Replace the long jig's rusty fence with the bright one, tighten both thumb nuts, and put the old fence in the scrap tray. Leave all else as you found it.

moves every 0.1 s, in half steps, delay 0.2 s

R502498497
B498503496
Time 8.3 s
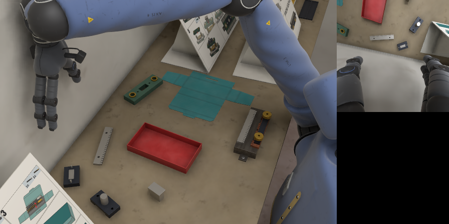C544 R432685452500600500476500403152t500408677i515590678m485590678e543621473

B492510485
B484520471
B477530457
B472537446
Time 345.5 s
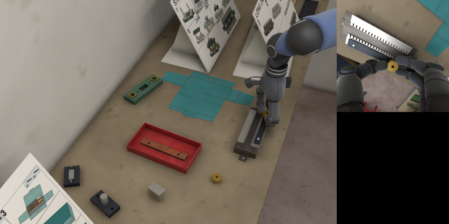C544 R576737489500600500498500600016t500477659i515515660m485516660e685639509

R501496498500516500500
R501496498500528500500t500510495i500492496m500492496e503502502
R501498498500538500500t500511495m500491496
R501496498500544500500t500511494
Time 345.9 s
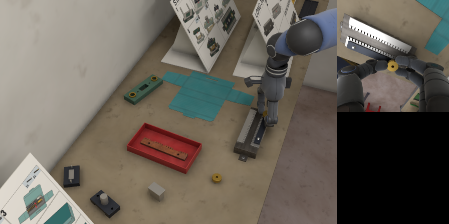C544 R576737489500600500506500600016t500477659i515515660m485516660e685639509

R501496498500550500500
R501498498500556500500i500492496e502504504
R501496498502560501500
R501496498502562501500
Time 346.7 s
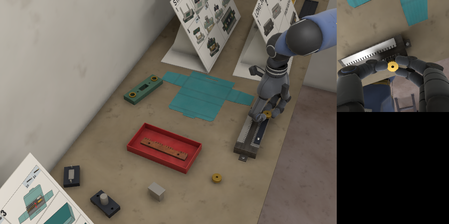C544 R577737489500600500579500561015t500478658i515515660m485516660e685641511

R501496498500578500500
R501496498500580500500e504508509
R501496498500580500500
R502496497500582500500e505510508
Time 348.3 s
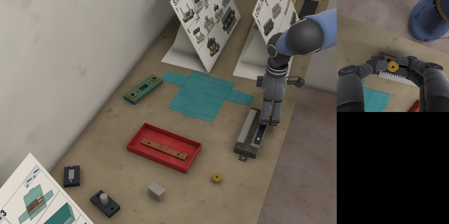C544 R577737488500600499480499402015t500478658i515514660m485516660e685643512

R502498497502558501500
R501498498500554500500
R500496496501550498500e499504502
R500496496501544498500
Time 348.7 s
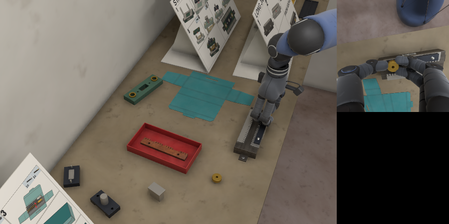C544 R577737488499600500437499422014t500478658i515514660m485517660e685644514

R499496497500538500500
R501498498500528500500e504504505
R502498497500514500500
R500496496500504500500
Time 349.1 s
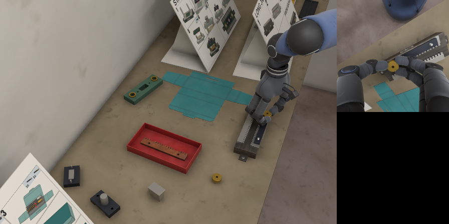C544 R577737488500600500416500446015t500478658i515514660m485516660e684645514

Rt500510495m500490494
hold
Rt500507497i500495498m500493497
Rt500502500i500499500m500498500
Rt500499500i500501500m500501501
R501498498t500498500i500502500m500502500
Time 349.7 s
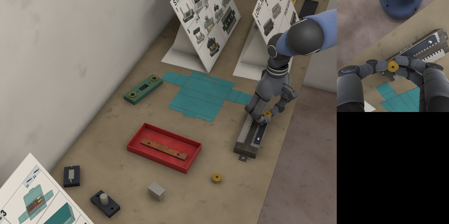C544 R577737488500600500414500450015t500478658i515514660m485517660e684644514

Rt500497499i500503499m500503499
Rt500495499i500507499m500506499
Rt500496500i500509500m500507500
Rt500499500i500508500
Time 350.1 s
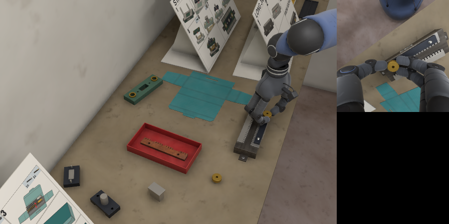C544 R577737488500600500414500449021t500475658i515517660m485520660e684644514

Ri500504500m500502500
Rt500502500i500501500
R499498497500494500500i500499500
R499496497500480500500
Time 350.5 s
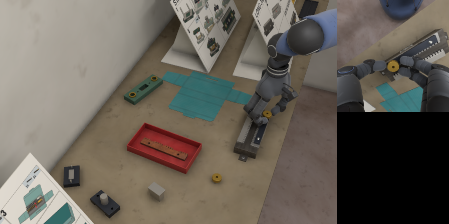C544 R577737488500600500414500449030t500473658i515526660m485525660e684644514

R499496497500464500500
R499498497502450501500e504498498
R499498497502442501500
R500496496500436500500e505498496
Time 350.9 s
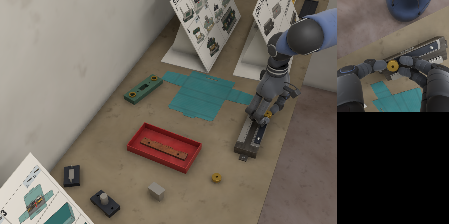C544 R577737488500600500426500433028t500474658i515525660m485525660e684644514

R501498498500430500500
R501498498500424500500e502496497
R499498497500418500500
R499496497502412501500e502496494
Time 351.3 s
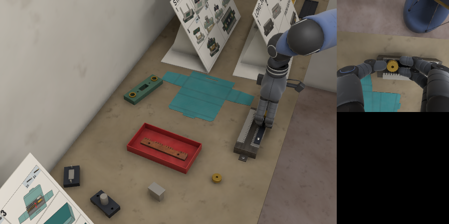C544 R577737488499600499469499405028t500474658i515525660m485525660e685643513

R498496499502410501500
R499496497500408500500e502494494
R499498497500408500500
R501496498502408501500e504494493
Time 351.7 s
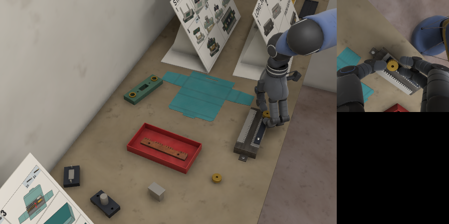C544 R577737488500600499536500407028t500474658i515525660m485525660e685642511

R500496500502408501500
R499496497500408500500e504496493
R501500498500410500500
R501498498500410500500e504496493
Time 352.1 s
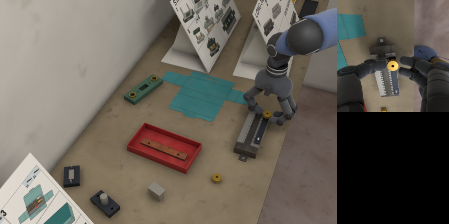C544 R577737489500600500588500453028t500474658i515525660m485525660e685640510

R499498497500408500500
R499496497502408501500e504494493
R499498497502408501500
R499498497500410500500e504494493
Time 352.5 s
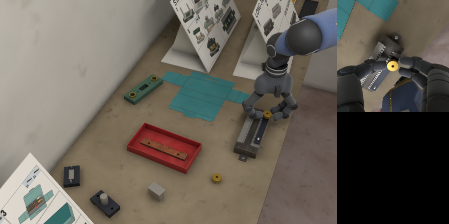C544 R577737489500600499598500522028t500474658i515525660m485525660e685638508

R499498497500414500500e501510510
R501496498500420500500e498524525
R501498498500426500500
R499498497500432500500
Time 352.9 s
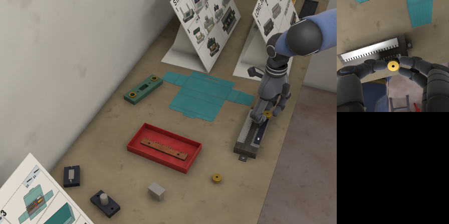C544 R577737489500600500562500578028t500474658i515525660m485525660e685637507

R500496496500438500500
R502498497500446500500e507498497
R501498498500456500500
R499496497502470501500
